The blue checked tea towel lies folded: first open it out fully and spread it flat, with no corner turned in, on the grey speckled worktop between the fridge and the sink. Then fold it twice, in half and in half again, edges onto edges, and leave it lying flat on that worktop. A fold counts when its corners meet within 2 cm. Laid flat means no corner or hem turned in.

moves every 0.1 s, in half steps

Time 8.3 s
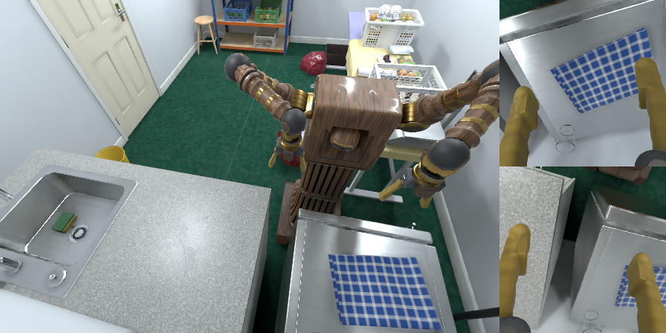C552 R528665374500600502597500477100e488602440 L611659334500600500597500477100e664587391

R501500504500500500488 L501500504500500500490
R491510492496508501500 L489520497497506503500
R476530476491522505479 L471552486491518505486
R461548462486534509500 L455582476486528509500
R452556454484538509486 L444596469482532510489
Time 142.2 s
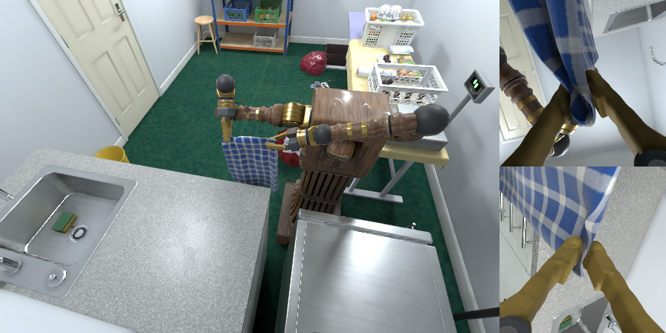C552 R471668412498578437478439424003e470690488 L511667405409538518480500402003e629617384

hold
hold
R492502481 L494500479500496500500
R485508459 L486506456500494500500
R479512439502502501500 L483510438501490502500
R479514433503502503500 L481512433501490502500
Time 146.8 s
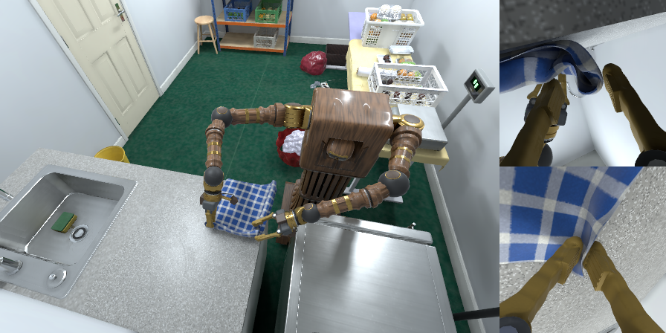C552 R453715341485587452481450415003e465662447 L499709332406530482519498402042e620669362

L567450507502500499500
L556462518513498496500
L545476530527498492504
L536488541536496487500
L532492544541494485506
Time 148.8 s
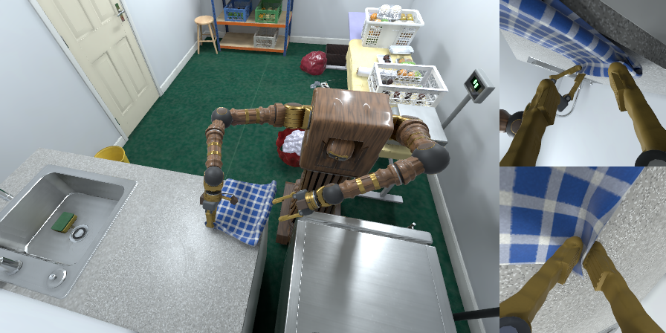C552 R453715341485587452481450415003e465663447 L519702349416554500532550420053e634638365

Le505546475
L503496510504500499503
L513494521515498495500e514538477
L520494538528494489500e514526483
L520498552535488483500
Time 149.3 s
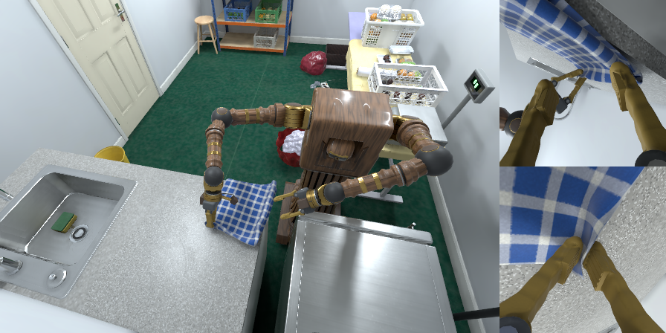C552 R453715341485587452481450415003e465663447 L521702352417556503534555424056e636639363

L515504562535484479500
L509510569534482475500
L507512571534482473500
L509512570534482473500
L511512570534482473500
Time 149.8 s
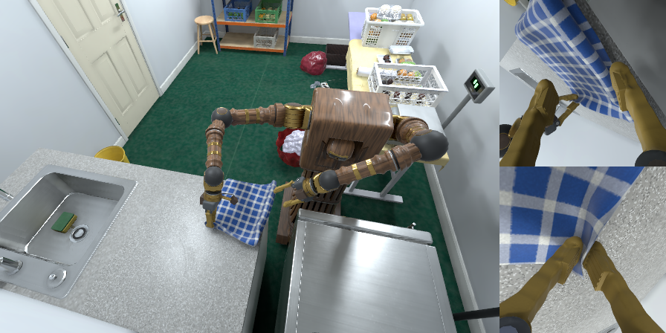C552 R453715341485587452481450415003e465663447 L524704366429569510555565448056e631630371

L509512570534480475500e472504511
L509510570534480475500
L509510570534480475500
L509510564530484476500
L505506544520490483500
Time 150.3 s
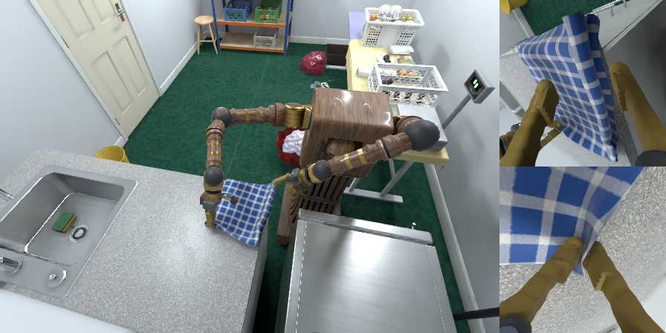C552 R453715341485587452481450415003e465663447 L525707379440578519573563472056e625625377

hold
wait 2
L501498504
hold
hold
Le506536467
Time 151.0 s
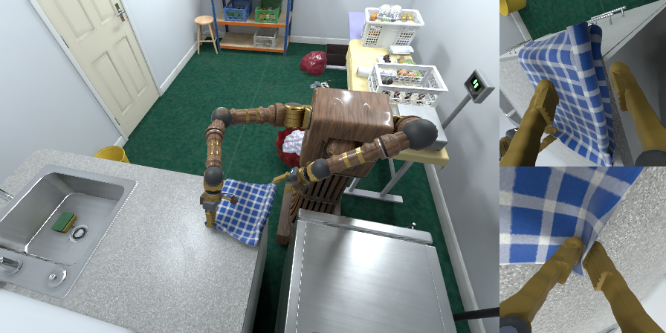C552 R453715341485587452481450415003e465663447 L526707381442579520574562474056e624625378

Le512546457
Le514554450
Le515558447
Le515562447
L499498504500500500491e513566448
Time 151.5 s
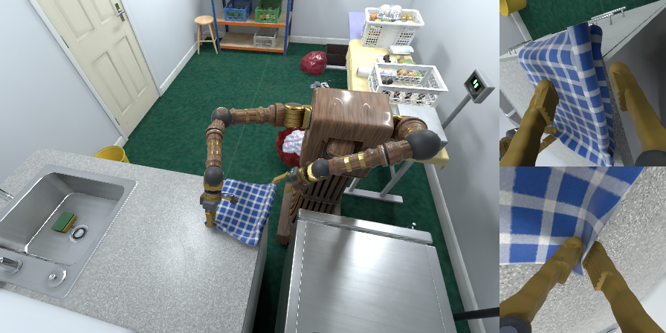C552 R453715341485587452481450415003e465663447 L526707381442579520574562474056e627630372

L492508507498500492500e493566463
L480520510493500485500e464560484
L478520511493500485500e461558489
L485512511e477560480
L495504506499500496500e496566468
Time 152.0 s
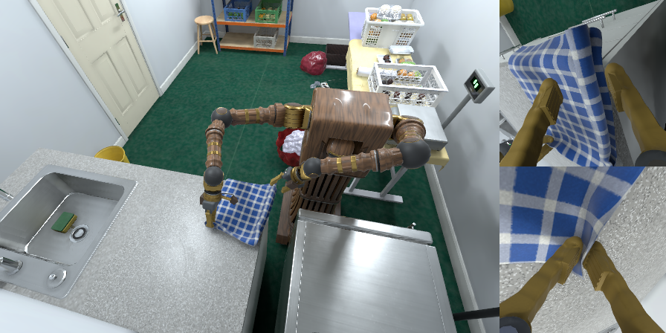C552 R453715341485587452481450415003e465663447 L522710382448583518579555472047e623638370

L501500504499500498491e505572461
L493508504498500492500e488570474
L480520508493500485489e459564496
L474528512493500483500e449556510
L477530513
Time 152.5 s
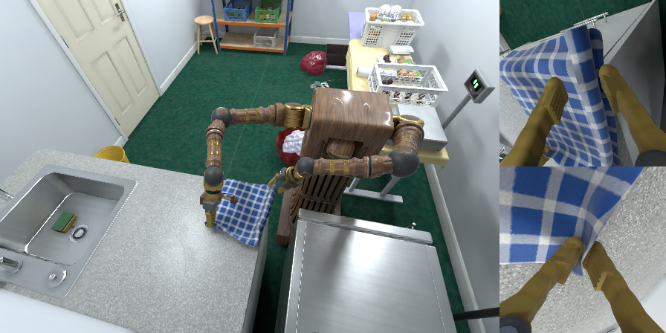C552 R453715341485587452481450415003e465663447 L520713383454587516582549471036e619647368

L480528510
L484528509500500500487
L488520508
L494512506498500501486
L499502502498502501500
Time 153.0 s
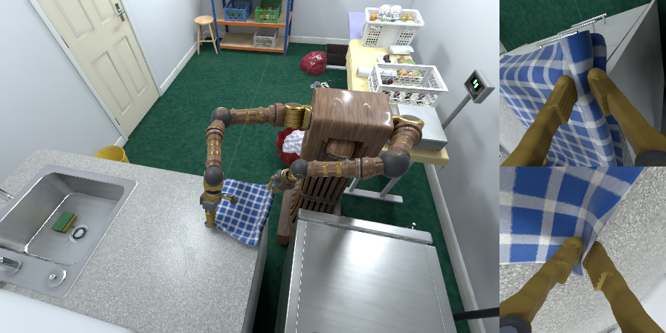C552 R453715341485587452481450415003e465663447 L516719384456588516583547471013e614650370

L501498504496502501493
L501498504498504501494
L501500504498504501495
hold
L503498503498502501500
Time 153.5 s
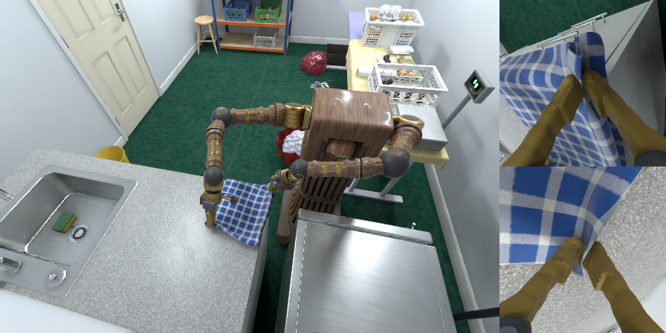C552 R453715341485587452481450415003e465663447 L516719384456588516582547468002e614651370

hold
hold
L501498504
hold
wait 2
L505498503504500511500
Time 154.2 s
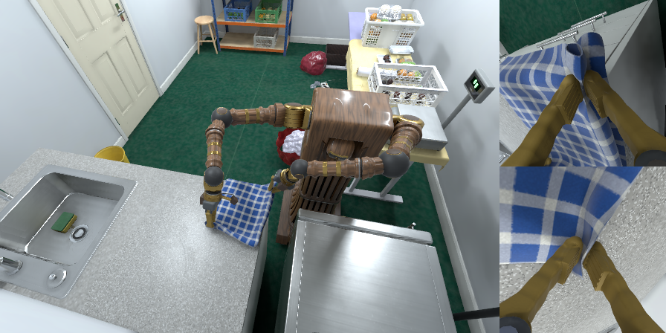C552 R453715341485587452481450415003e465663447 L516719384456588516582547468002e614650370

L509498503508498520500
L513500500511498530500
L515498502514496531500
L513498502514496531500
L514498504514496531500e554554456
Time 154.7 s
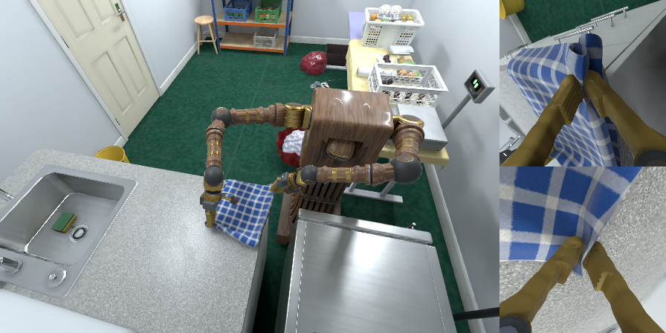C552 R453715341485587452481450415003e465663447 L518719383442579520574561472002e622652364

L514500506511498530500
L516502505511500530500
L514502506509502529500
L514504506509500529500
L515504508509500529500
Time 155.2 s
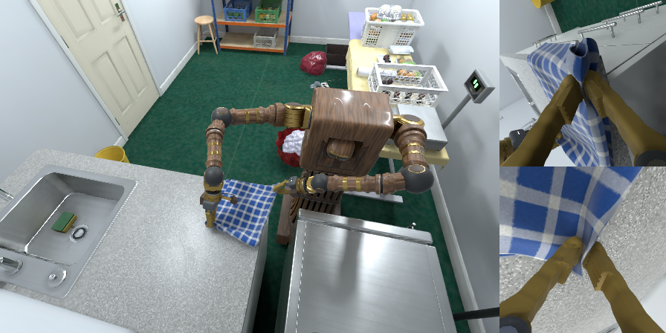C552 R453715341485587452481450415003e465663447 L521719383425561527557579480002e631657358

L514504510508500527500
L512502511506500519500
hold
hold
hold
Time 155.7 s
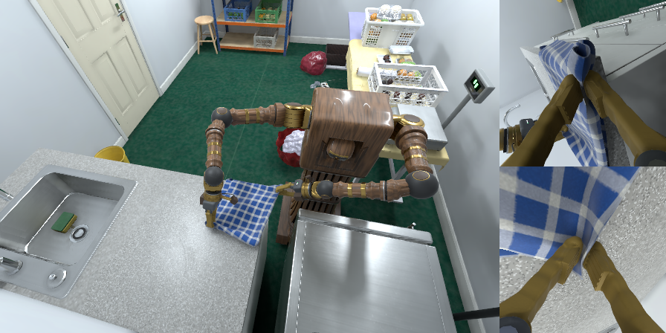C552 R453715341485587452481450415003e465663447 L523720383419550529547587483002e636661356

hold
hold
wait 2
R498500486497502505500 L504492474
R493500471495502510500 L512488436
R491502457491502513500 L519488404500502500500
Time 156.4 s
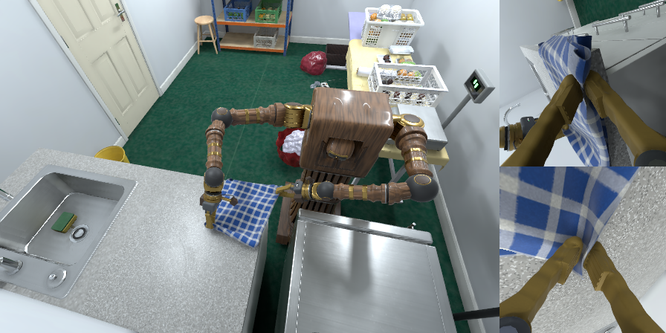C552 R453715339483586452482449416003e465662445 L523719378419550529547586483002e639668354

R491502450490502516500 L521490397500504500500e540630494
R490502453490504516500 L517492399500506500500
R490502453490504516500 L514496397500506500500
R489502451490502516500 L514498395500508500500
R490502453490502516500 L512496396498508501500
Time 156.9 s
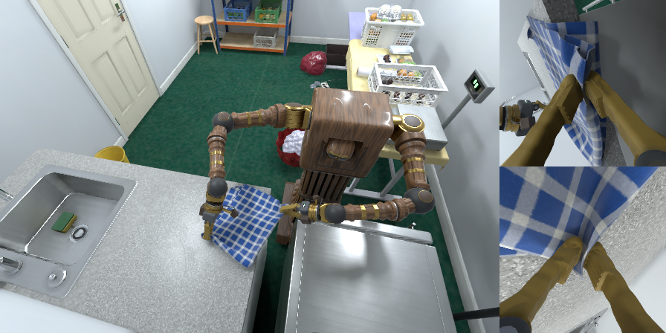C552 R450716328473580447486442420003e468661436 L526718355420550533547586481002e645685353

R490502453490502516500 L509496399498508501500
R491502457490504514517 L509496405498506501518
R492500467 L509498434498504501500
R497496482
R501496496499502502500 L506496494496502501500e469496507
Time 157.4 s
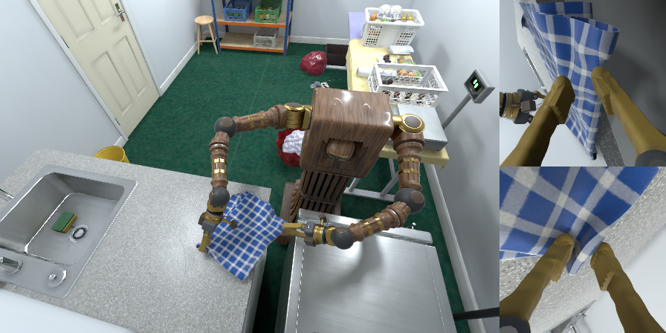C552 R448716318466575443489437423020e470660428 L528718338421550537545587479020e639687355

Le474476504
Le473458502
Le474452504
L501496504500498500500e466452506
Le465458509
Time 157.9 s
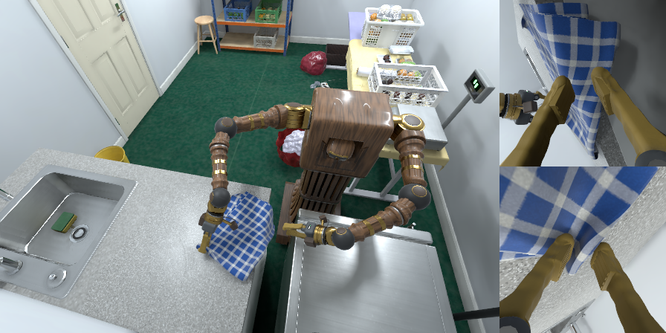C552 R448716318465574443489436424020e471660428 L528718337421550537545587478020e639678354

Le461464510
Re513514467 Le460468514
Le457474515
L504500505e453474519
Le452476521
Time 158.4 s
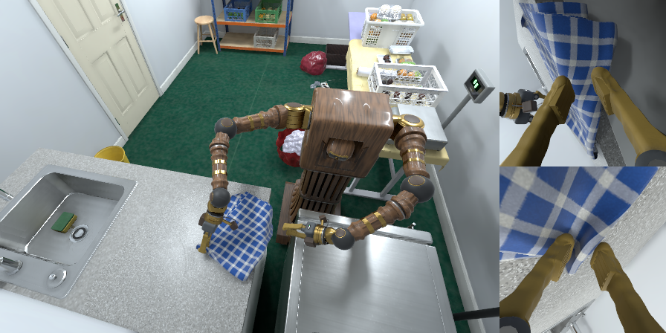C552 R448716318465574443489436424020e470661428 L528718337421550536545587478020e635666356

Le450482522
Le446488523
R501498504500500500520 L503498503500500500520e447494525
R501498502499500498500 L505498503e459508517
R501492502499502498500 L511492503498500501500e482518503
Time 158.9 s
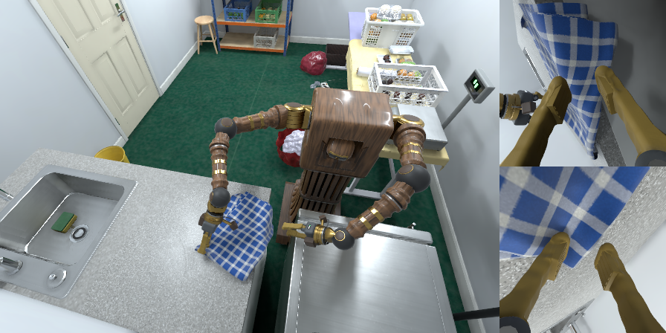C552 R448715318465574442489436424036e471661428 L528718337421550537545587478036e628657360

R500472508 L534470496e515502493
R502442512 L554448492500498500500e535480491
R505412517 L543446504512490498500
R508404525500498500500 L513464523524482495500
R500428542508494500500 L481482535533476492500
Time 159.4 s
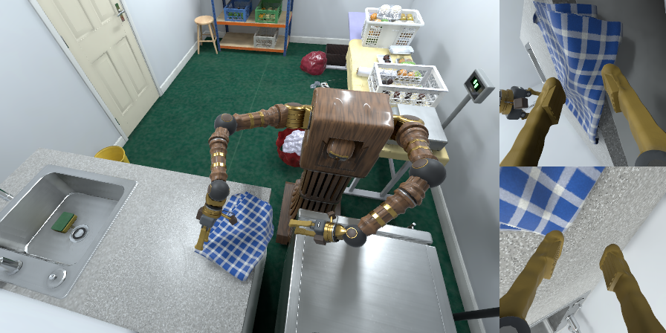C552 R449703319465574443488436424040e470657430 L534711337420549535546587484040e635649359

R494458561516488499500 L468490539535472491500
R491476574521484500500 L467492542535470491500
R491482580523482499500 L469490541535470491500
R492484582525482499500 L468490539537470491500
R490486583527482498500 L468492539537470493500
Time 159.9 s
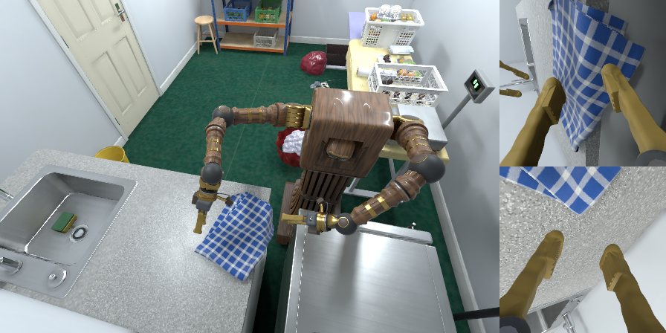C552 R447697333471582450496447415040e468655440 L527709345417546530552584517040e633645361

R490486583527480498500e498506507 L469492541536470493500
R490486583525480499500e498502501 L469492541535470491500
R490488583525482499500e499502504 L469492541535472491500
R490486583525482499500 L468492539537472491500
R490486583527482498500 L471492540537470493500
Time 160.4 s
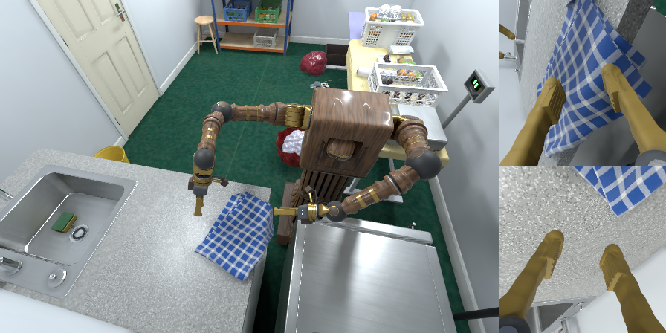C552 R445694348477589460507461408040e466657449 L521708352414544525551573546040e630643363

R490484583527482498500 L471492540536470493500
R490486583527482498500 L471494540535470491500
R490484583525482499500 L469494541535470491500
R490486585527482498500 L469494543537470491500
R489486585527482498500 L469496543537470491500
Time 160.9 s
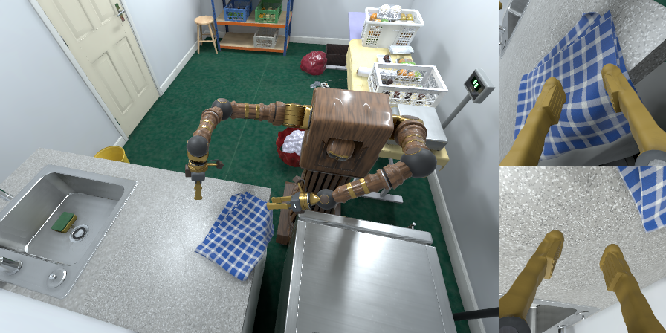C552 R442691364483595474520477405040e465658455 L514706359412544517542554573040e627643365

R489486585527482498500 L471496542537472491500
R488484583525482499500 L472496544535472491500
R489484585527480498500 L472498544535472491500
R491484578525482499500 L472498546537470491500
R493490559519488500500 L473500548537470491500
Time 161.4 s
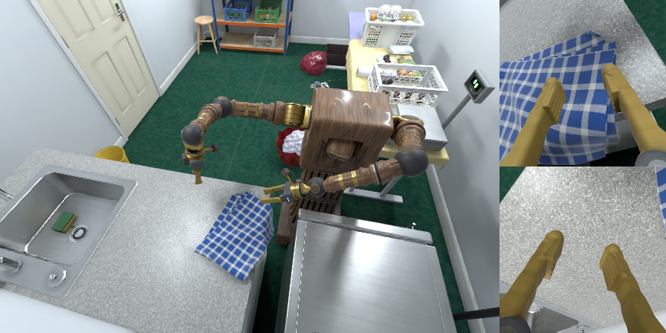C552 R440688382487599491535496406040e464659460 L506705368412547511526527593040e623644367

L474500552535470491500
L476500551535472491500
R502498506 L479500546533472492500e474532504
L486502538524480495500e479520506
L496504528e487514504
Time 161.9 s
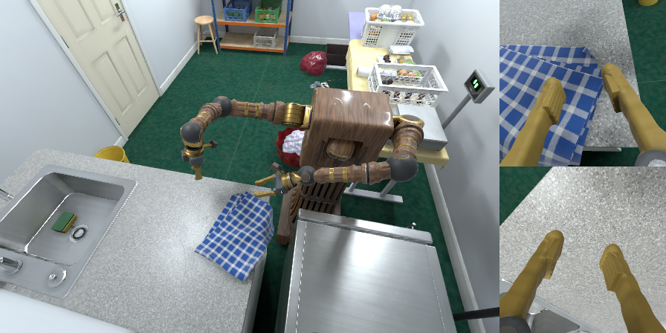C552 R439688386487599495537500407040e464660461 L500703375414550505508503600040e619651366

Le495502504
Le497498503
Le497498503
hold
hold
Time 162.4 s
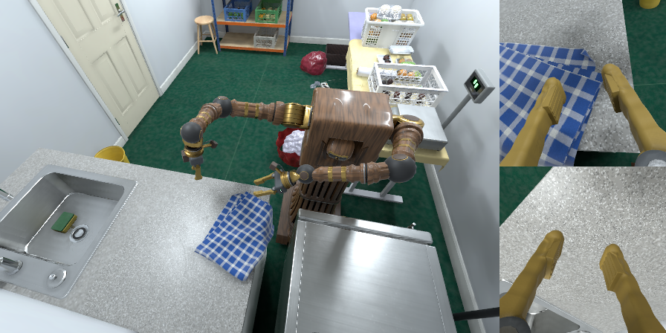C552 R439688386486599495537500407040e464660461 L499703376414550504505500600040e618652366

L499516511500508500497e490516501
L482522503499514504500
L470530499500518508500
L461534495499522511500
L457546490501526510500
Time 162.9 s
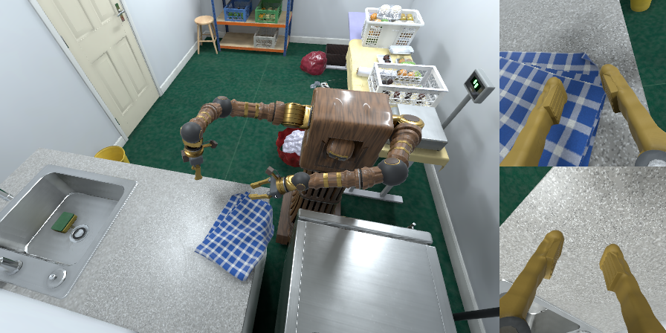C552 R439688386486599495537500407040e464660461 L493707374413548512514501599037e615661366

L465552488503526510500
L481548493
L495536504
L502526506499502502500
L504518505
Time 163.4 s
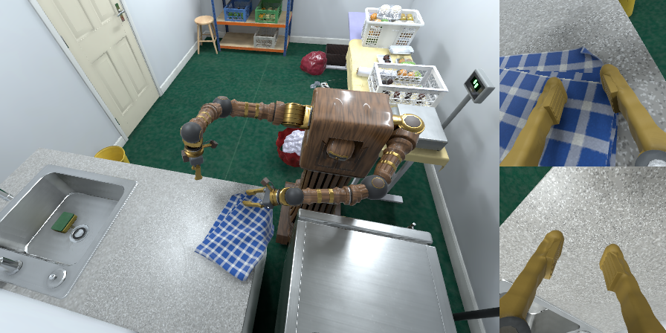C552 R439688386486599495537500407040e464660461 L488716372413544524526500597037e611686369

hold
L506506505498500499497
hold
L504506505499500498500
hold
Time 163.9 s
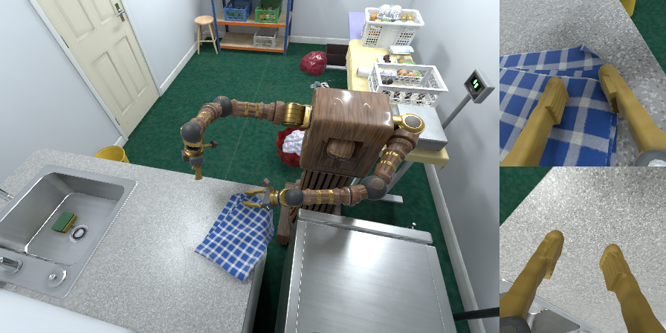C552 R439688386486599495537500407040e464660461 L488717372413543524526501596035e611687369

hold
hold
hold
hold
L504502505
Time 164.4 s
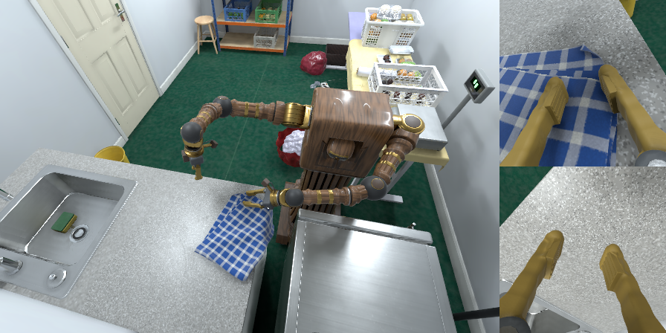C552 R439688386486599495537500407040e464660461 L488717372413543524526500596035e611687369

L504498505499500498495
hold
L504498505498500499490
L504498505496500499500
L504498505496500499490
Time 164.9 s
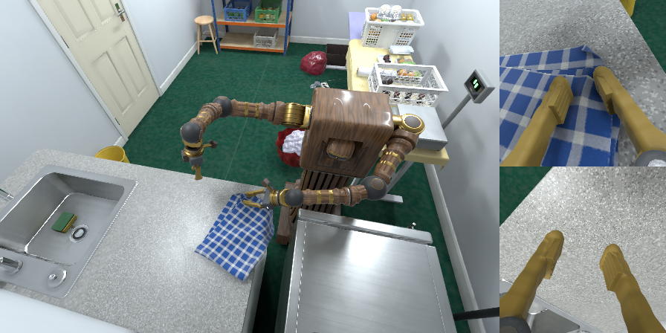C552 R439688386486599495537500407040e464660461 L488717372413543524527501596025e611687369

L504498505496500499500
L506498505496502499493
hold
L504498505496502499495
L504498505496500499500
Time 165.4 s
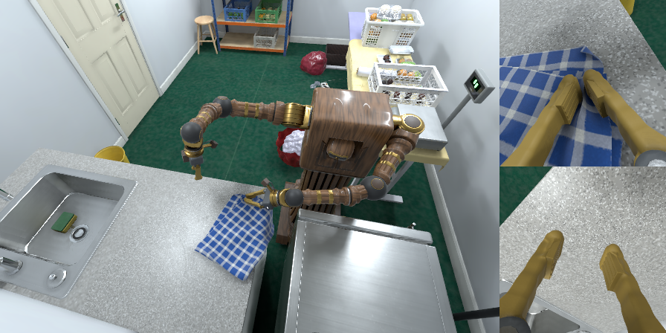C552 R439688386486599495537500407040e464660461 L488718372413543524528503596002e611687369

L504496507494500500500
hold
L504496505496502501500
hold
L504498505498500501500
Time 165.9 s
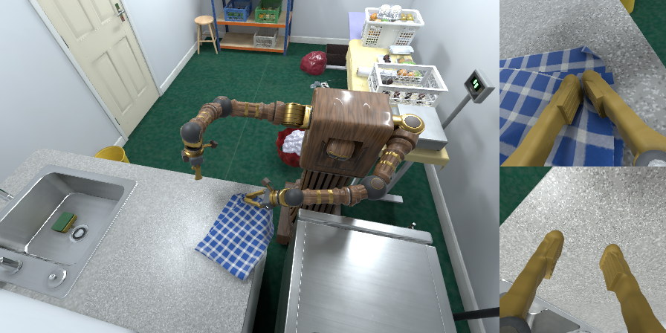C552 R439688386486599495537500407040e464660461 L488717372413544524529505596002e611687369

hold
hold
hold
hold
L507480502
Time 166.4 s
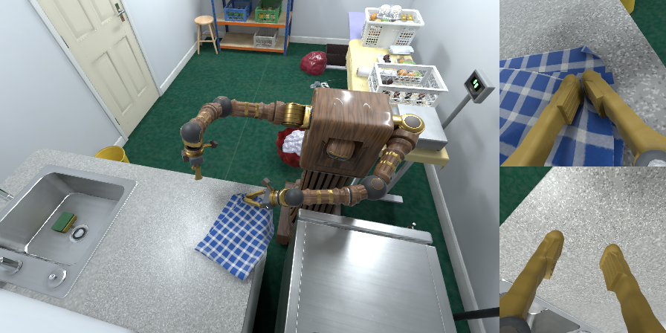C552 R439688386486599495537500407040e464660461 L488718372413543524529506596002e611687369

L510464499
L513448494
L513446494
L510460499
L507476502
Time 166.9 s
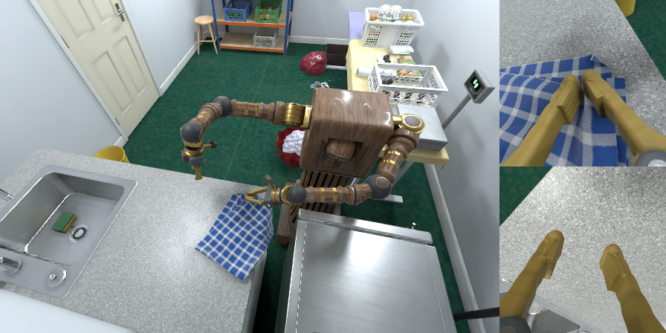C552 R439688386486599495537500407040e464660461 L489710370413544523529506596002e613682367

hold
hold
hold
hold
hold
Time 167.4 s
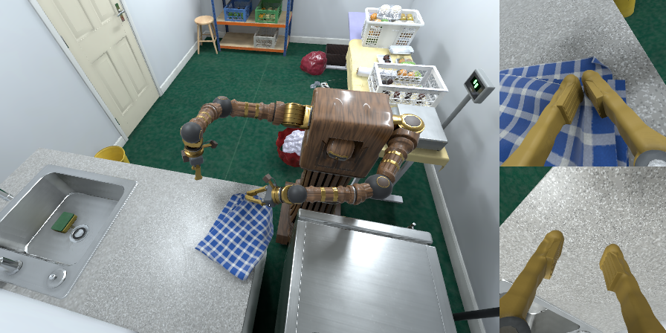C552 R439688386486599495537500407040e464660461 L489709370413544523529506596002e613682367

L516476485500492500500
R507500504499500498503 L529454466502486499500
R541512498501500496500 L541436450504482499500
R579526492502502493505 L544432445504482499500
R605538489503502491500e501494468 L544432445504480499500
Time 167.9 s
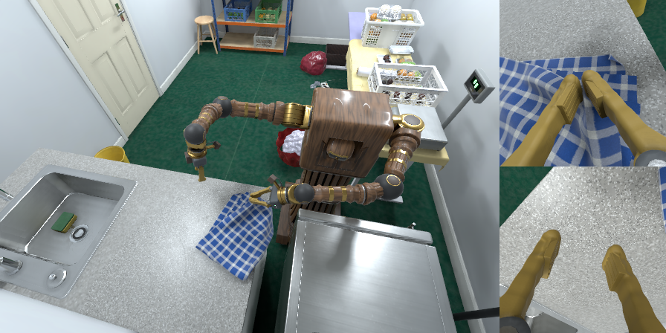C552 R444690385488599495536500407047e464660461 L495701362412544517520504598002e619674362

R615542488503502491503e501496468 L541430443504480499500
R620544488503504489500 L542430445504480499500
R620542488503504489500 L540434448504480499500
R603538489503502489500 L529452466
R585534491505500488500 L516474485
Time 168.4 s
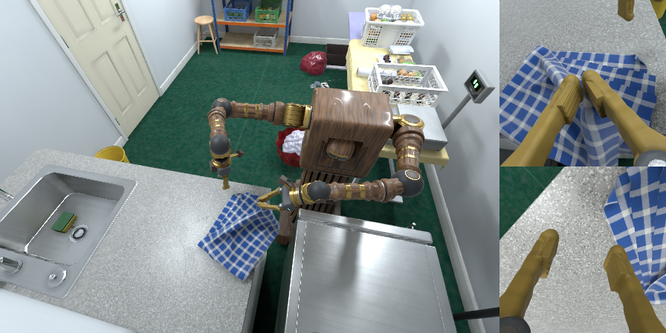C552 R468699381494600498534500406050e464661460 L502688350410544506507500600002e627663359

R569530491503500489500 L506490498500496500500
R558528493503500489500
R541518496
R523508499
hold
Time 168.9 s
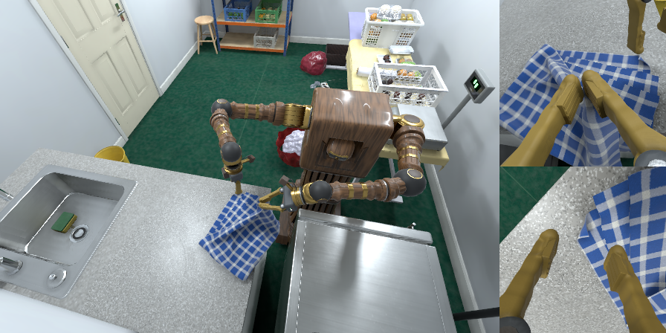C552 R479704379500600500534500406050e464660456 L503687349410544505505500600002e628662359

hold
hold
hold
R501498504
hold
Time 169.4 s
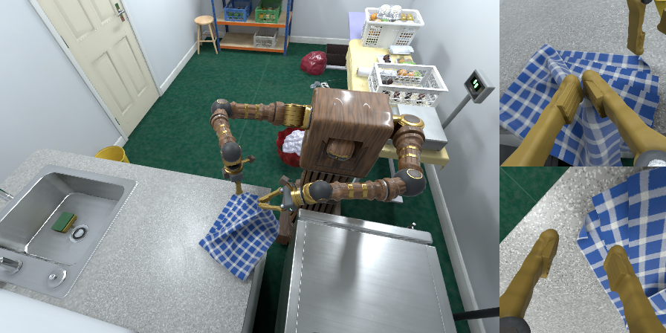C552 R479704379500600500534500406050e464660456 L503687349410544505505500600002e628662359

R501496504
hold
hold
hold
R496514501500500500490
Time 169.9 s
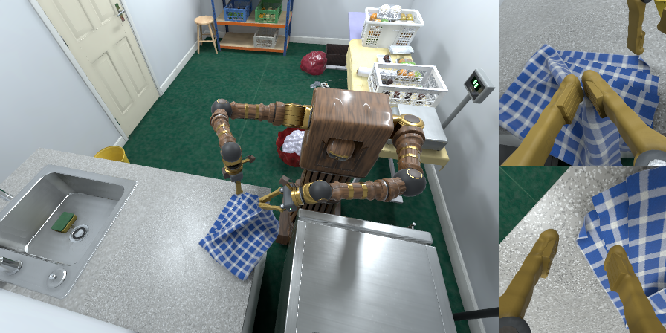C552 R479704379500600500534500406050e464660456 L503687349410544505506500600002e628662359

R493532498500500500479
R489546497
R489550497
R492546500
R495542504500502500500
